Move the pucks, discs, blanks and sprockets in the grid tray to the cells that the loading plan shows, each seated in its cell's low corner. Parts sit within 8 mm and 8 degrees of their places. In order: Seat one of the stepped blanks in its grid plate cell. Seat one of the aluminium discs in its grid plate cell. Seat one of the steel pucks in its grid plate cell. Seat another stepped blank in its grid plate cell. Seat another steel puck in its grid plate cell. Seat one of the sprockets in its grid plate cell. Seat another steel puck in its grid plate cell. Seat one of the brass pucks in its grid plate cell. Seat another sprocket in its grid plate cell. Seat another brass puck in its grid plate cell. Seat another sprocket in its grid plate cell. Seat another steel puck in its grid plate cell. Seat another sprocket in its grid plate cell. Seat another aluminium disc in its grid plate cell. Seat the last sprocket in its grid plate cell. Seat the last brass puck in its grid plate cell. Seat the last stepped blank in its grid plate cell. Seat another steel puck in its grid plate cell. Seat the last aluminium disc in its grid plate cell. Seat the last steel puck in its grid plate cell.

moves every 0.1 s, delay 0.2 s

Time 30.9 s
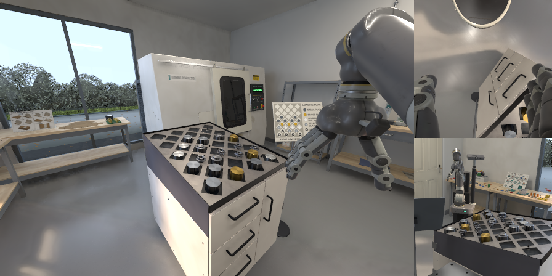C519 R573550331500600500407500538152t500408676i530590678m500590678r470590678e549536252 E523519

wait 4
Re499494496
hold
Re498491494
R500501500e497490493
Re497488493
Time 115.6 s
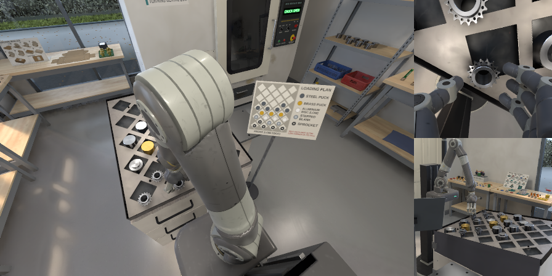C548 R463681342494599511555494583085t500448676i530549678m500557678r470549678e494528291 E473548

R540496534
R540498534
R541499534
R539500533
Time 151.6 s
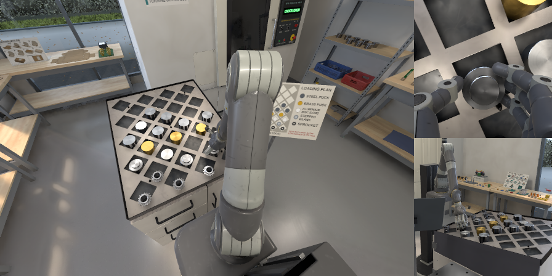C548 R506688398479592533569490572067t500456676i530523675m500546679r470541678e521538326 E473548

R500497498t500498500i500503500m500502500r500502500
R501483497t500497500i500505500m500503500r500503500
R500469497t500494500i500510501m500505500r500505500
R491468504t500486500i500527503m500513500r500513500
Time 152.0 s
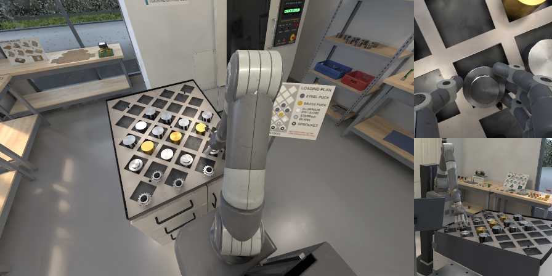C548 R506685397478592532569491572073t500453676i530526675m500549679r470544678e519537322 E473548

R480476514499501500500i500528503m500512499r500514500
R469485524498502500500i500522501m500506499r500510500
R462490529498502500500m500499500
R460492531499502499500m500498500
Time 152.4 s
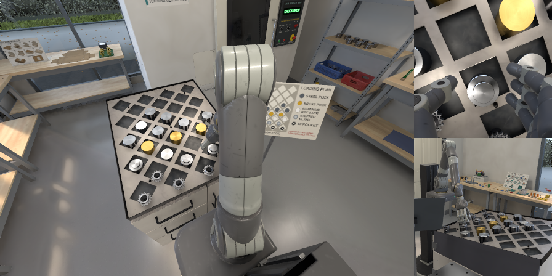C548 R500674401478592532570492571095t500442676i530551678m500561679r470556679e513533317 E473548

R460494531499502499500i500502500m500498500
R459495531499503500500
R459494532499503501500
R460494531500502501500
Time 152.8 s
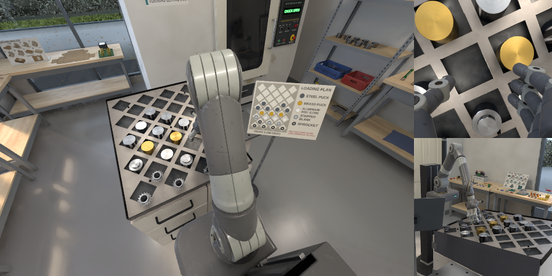C548 R480671417480593530573494568096t500440676i530558678m500559678r470559679e497539323 E473548

R460494531500502500500
R460495531499502500500
R459495531499502500500
R460495532500502500500
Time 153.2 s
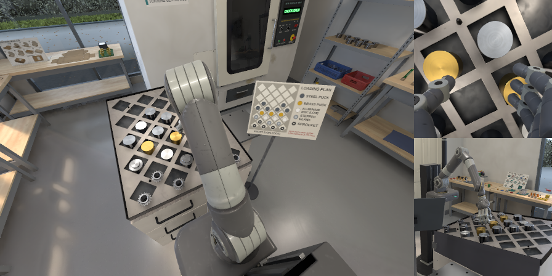C548 R463668431481594529575495566096t500440676i530558678m500559678r470559679e485548329 E473548

R460494532500503501500
R459494531500503501500
R460494531500502500500
R461495530500502501500
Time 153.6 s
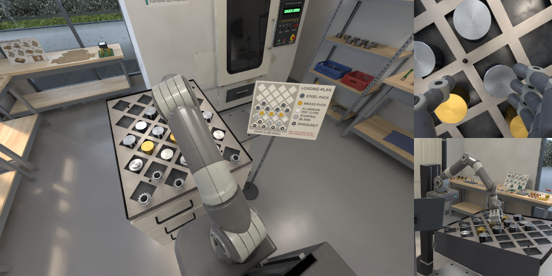C548 R447666443482594528578497563096t500440676i530558678m500559678r470559679e477557335 E473548

R463495529500502501500
R471499524
R478505518500501501500
R487505511
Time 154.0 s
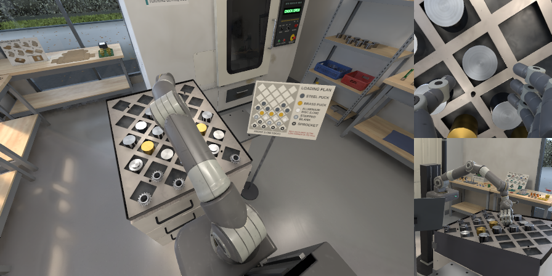C548 R430664455483595527580497560096t500440676i530558678m500559678r470559679e469574343 E473548

hold
hold
hold
R499515502t500502500i500497500m500498500r500499500
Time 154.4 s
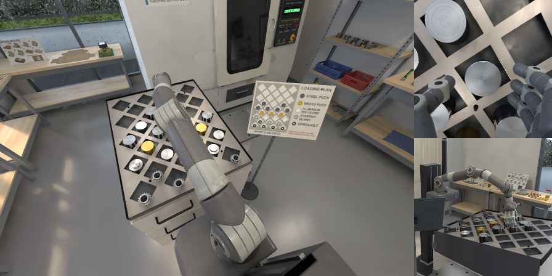C548 R425666459482595527580498560096t500440676i530558678m500559678r470559679e468584349 E473548

R499529504t500511500i500489500m500490500r500490500
R500527504t500511500i500488500m500488500r500489500
R500514502t500509500i500488500m500488500r500489500
R500505500t500510500i500488501m500488500r500488500
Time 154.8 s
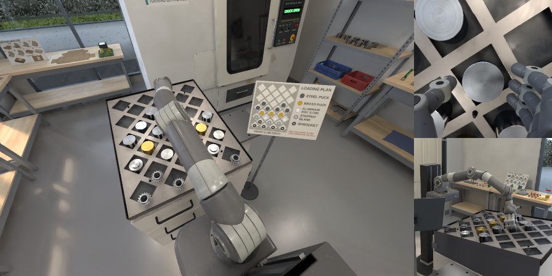C548 R425675460482595527580498560081t500447676i530550678m500551678r470551679e468588350 E473548

Rt500511500i500488500m500488500r500488500
Rt500499500i500489500m500501500r500488500
Rt500505499i500499499m500497499r500499499
R500501500t500516497i500497499m500490498r500497498
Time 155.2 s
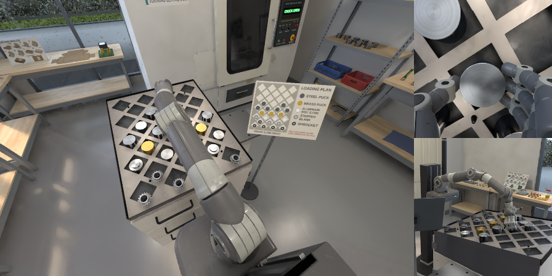C548 R425676461482595527580498560071t500452676i530537678m500545679r470539679e468589351 E473548

R500500500t500528493i500492497m500484497r500492497
R501499500t500530493i500488497m500482497r500489497
R501497500t500531493i500486497m500478497r500488498
R501494500
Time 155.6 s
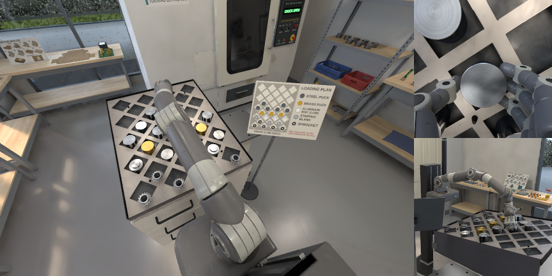C548 R425676460482595527580498560069t500454675i530536677m500546678r470536677e468589350 E473548

R501488501m500478496
R501479501
R501468500
R502460499t500530492m500479496
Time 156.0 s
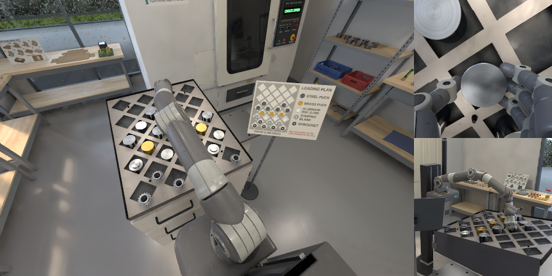C548 R425674460483595526580498560069t500455676i530536678m500546678r470536677e469588350 E473548

R512459501
R525468507
R539480513
R546489517
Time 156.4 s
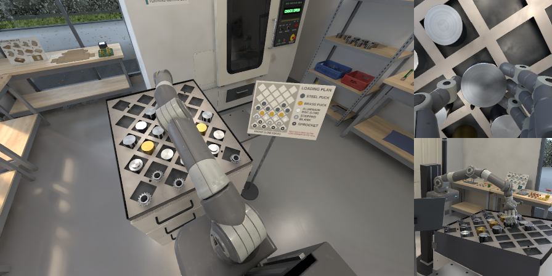C548 R429662461483595527580498560069t500455676i530535678m500546678r470535677e471584349 E473548

R547492518
R546493518
R546494517
R545495517
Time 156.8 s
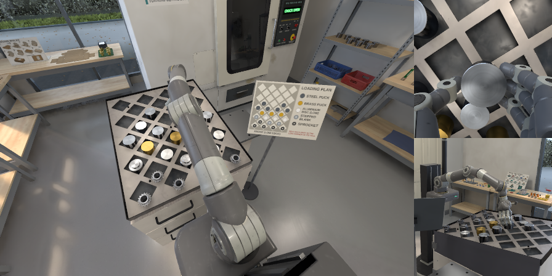C548 R450659470482595526580498560069t500455676i530535678m500546678r470536678e482583355 E473548

R535500514
R523507510
R509516504
R502519502
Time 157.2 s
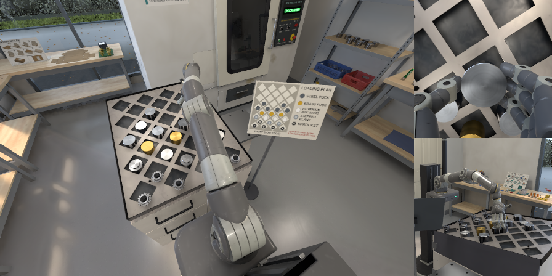C548 R465662477482595526580498560069t500455676i530536678m500546678r470536678e490589361 E473548

R499518500
R500514500
R501509497
R502504494
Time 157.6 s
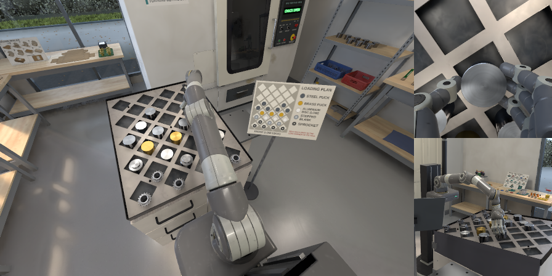C548 R466672478482595526580498560069t500455676i530536678m500546678r470536678e491593362 E473548

R502500493
R502497495
R502497497
hold
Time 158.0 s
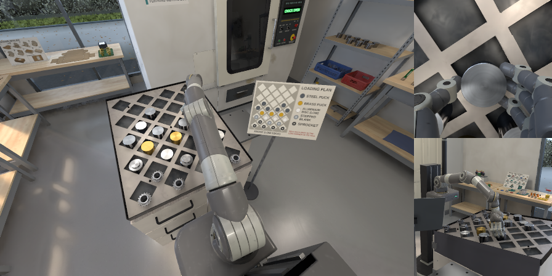C548 R467676477482595527580498560069t500455676i530536678m500546678r470536678e490592362 E473548

hold
R501501498t500516497i500493499m500489499r500494499
R501500498t500499500i500499500m500499500r500499500
Rt500499500i500501500m500501500r500502500
R501496498t500498500i500503500m500502500r500503500
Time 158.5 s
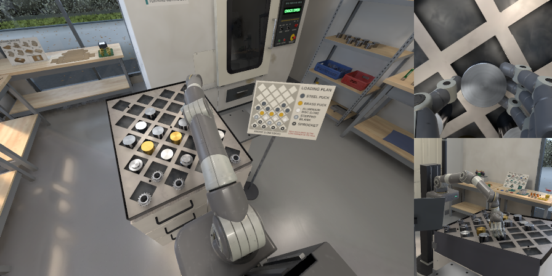C548 R467676477482595527580498560069t500454676i530536678m500547678r470536677e490592362 E473548

R502482496t500497500i500504500m500504500r500504500
R502470495t500493500i500512500m500508500r500512500e497484493
R502477496t500484500i500521500m500514500r500519501
R500493498t500489500i500517500m500509499r500517500
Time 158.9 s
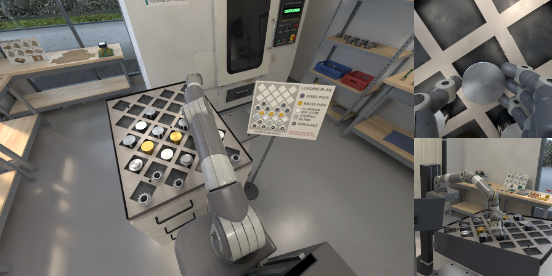C548 R467673477482595527580498560075t500451676i530539678m500549679r470539678e490589361 E473548

Rm500503500
Rm500498500
Rm500498500r500502500
Rt500495502i500510500m500504501r500510501
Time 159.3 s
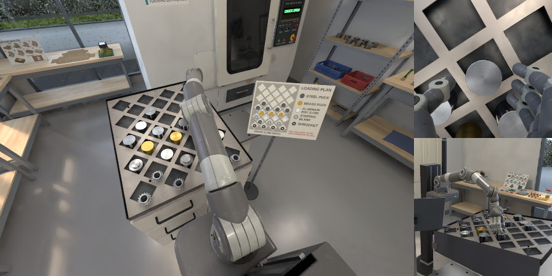C548 R467667476482595527580498560098t500440676i530558678m500560678r470557678e489587360 E473548

Rt500489503i500529498m500515502r500529498
Rt500475501i500546491m500524501r500543492
Rt500477500i500548484m500525499r500550481
Rt500480498i500532485m500516498r500533485
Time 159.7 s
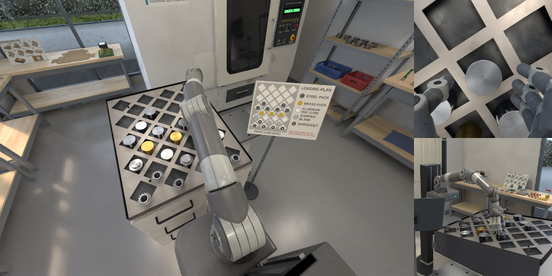C548 R467667476482595527580498560115t500432678i530578678m500570680r470578678e489587360 E473548

Ri500517489r500518489
Rt500494498i500510492r500508494
Rt500498499r500506495
R498499499t500503499m500496499
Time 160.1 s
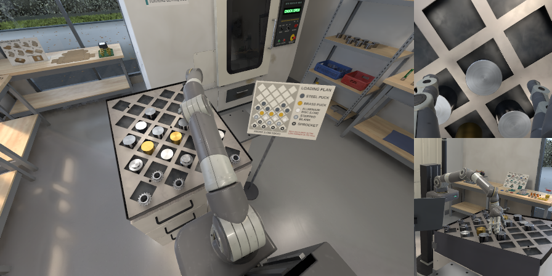C548 R467667476482595527580498560152t500409677i530620661m500590679r470620661e489587360 E473548

R489495495500501500500t500511500m500489500
R477492489t500511499m500489499
R464493483501502500500t500510499m500489499
R456495480501503501500t500508499m500489499
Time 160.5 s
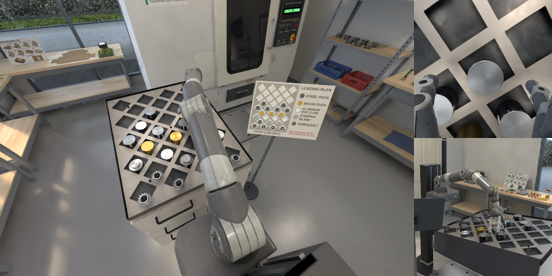C548 R464665474482595527581498559143t500415677i530623658m500582679r470625657e486584358 E473548

R454497479501503501500t500507500m500488500
R455499479501503501500t500507500m500487500
R454500479t500507500m500487501
R453499479500502500500t500507499m500488500
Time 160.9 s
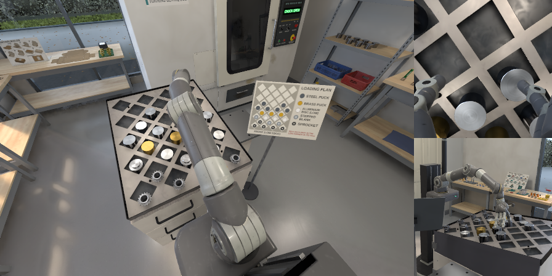C548 R447664467482594529583498556122t500424676i530623658m500569678r470625657e478579352 E473548

R454500479500503501500t500508499m500495500
R454500480501503501500t500509500m500496500
R454499480501503501500t500509500
R454500479501503501500m500499500
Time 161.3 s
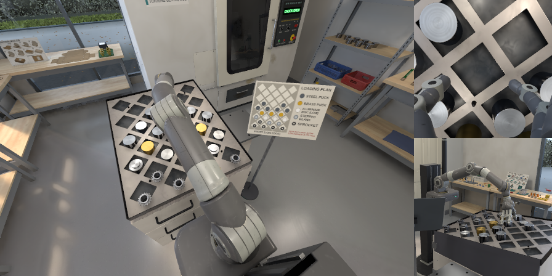C548 R424664457482593531585499552098t500434676i530623658m500555678r470625657e465578342 E473548

R454500479501503501500t500505500i500499500m500487499r500498502
R454499479501502501500t500501500i500501499m500499500r500500499
R454500480501502501500t500503500i500502498m500502500r500500499
R456502481501502501500t500503500i500503497r500501499
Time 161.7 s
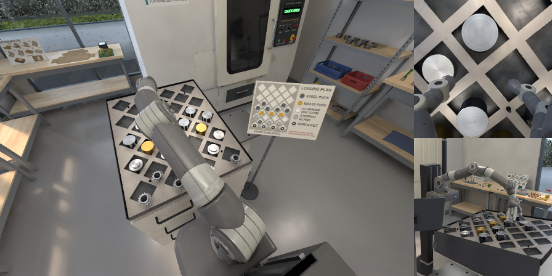C548 R406663449482593533587500549088t500441676i530623659m500551678r470625657e457579337 E473548

R464507485501502500500i500504496
R476513491t500502500i500505496
R488511496500501501500i500503497
Ri500503497
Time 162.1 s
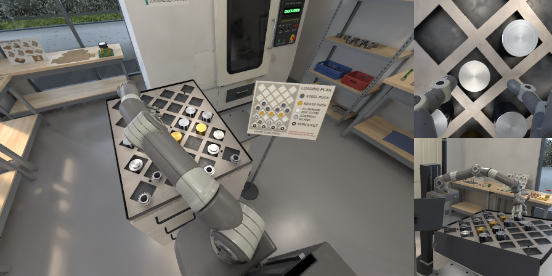C548 R386665440483592535589499545086t500443676i530621660m500553678r470625656e449588333 E473548

hold
R500499500
hold
R500502500
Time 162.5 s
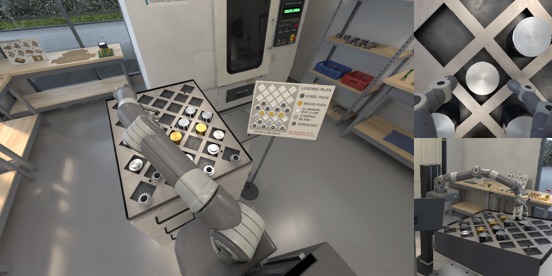C548 R384667439483592535589500545086t500444676i530624657m500553678r470625657e448588333 E473548

R500513501
R499524502
R498525503
R499518502
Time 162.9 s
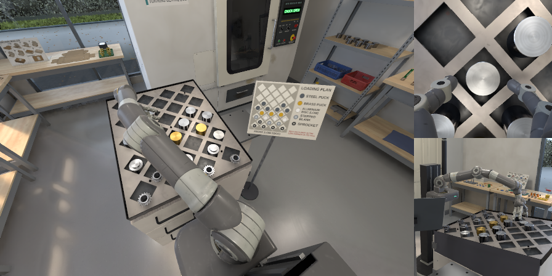C548 R384671440483592535589500545086t500444676i530624657m500553678r470625657e448591334 E473548

R500508501
hold
hold
hold
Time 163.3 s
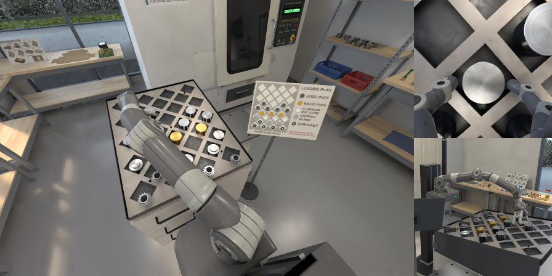C548 R384678440483592535589500545086t500444676i530624657m500553678r470625657e447594335 E473548

Rt500508500m500491500
Rt500512500m500488500
Rt500512500m500488500
R500500500t500512500m500501500
Rt500505499i500499501m500491499r500499501
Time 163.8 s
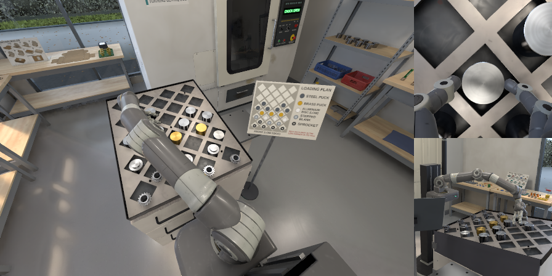C548 R384678440482592535589500545071t500451676i530624657m500546678r470625657e447594334 E473548

Rt500515497i500494505m500472494r500494505
Rt500524494i500493506m500455487r500493506
Rt500528493i500492506m500453485r500492506
R500496500t500530492i500492506m500453484r500492506
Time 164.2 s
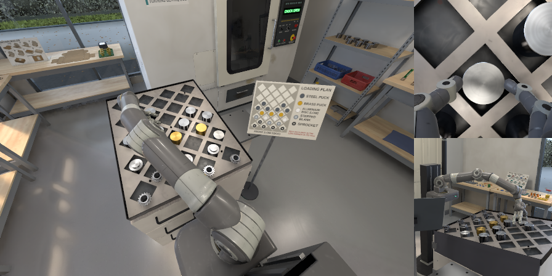C548 R384678440483592535589500545069t500453676i530620661m500545678r470620661e447594334 E473548

R500488500i500492506r500492506
R500477500i500492505r500492505
R500468500i500492505r500492505
R508467497i500492505r500492505
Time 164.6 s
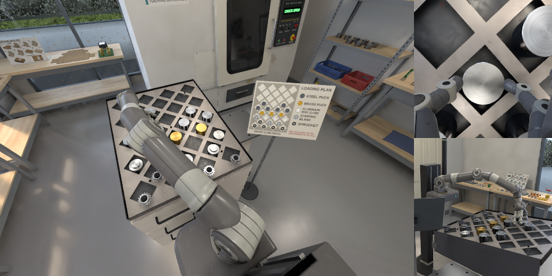C548 R384675440483592535589500545068t500454676i530612667m500545678r470612667e448593334 E473548

R522473491i500492505r500492505
R534482486i500492504r500492504
R542492483i500494503r500493503e509457477
R547500482i500495502r500495502
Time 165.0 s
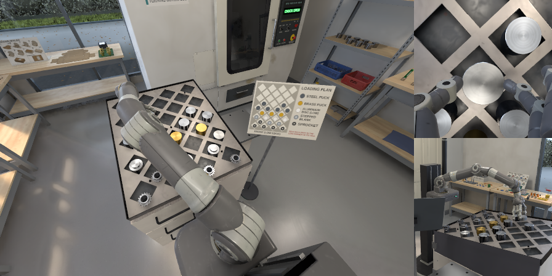C548 R392662437482592535589500545068t500454676i530600674m500545678r470601674e451577328 E473548

R550503481
R552503481
R553503482
R552504482
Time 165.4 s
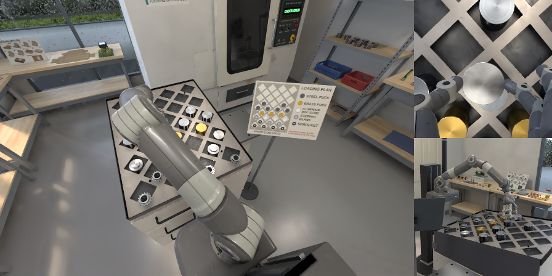C548 R414664429482592535589500545068t500454676i530596676m500545678r470596675e458560320 E473548

R552504481
R552503481
R552503481
R552504482
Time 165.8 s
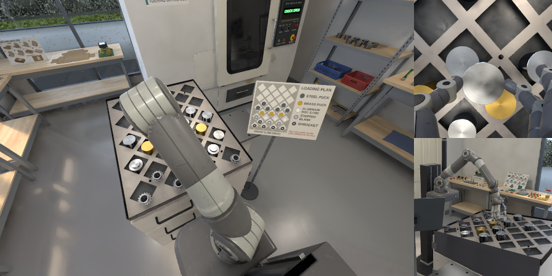C548 R434665422482592535589500545068t500454676i530596676m500545678r470596675e467550317 E473548

R551504482
R552503482
R552503481
R547506483
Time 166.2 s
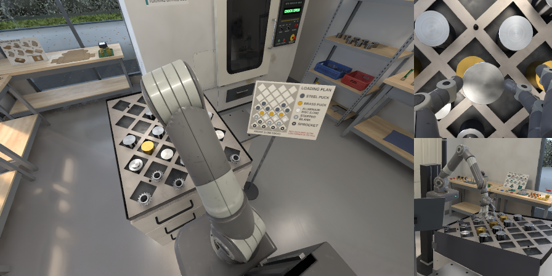C548 R460668413482592535589500545068t500454676i530596676m500545678r470596676e485539315 E473548

R535511488
R522517493
R509523498
R501522501
